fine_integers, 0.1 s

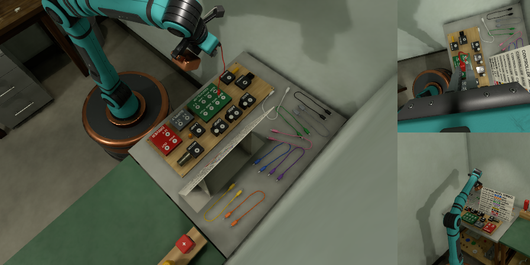R 558 348 388, -9 43 -90, 98 19 0, 11. Camera 1059 23 1019, -39 18 -90, 55 84 -7
55806,34818,38802,-17517,-21329,-4059,1067

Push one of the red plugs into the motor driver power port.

54618,32336,38887,-17443,-21225,-4158,0
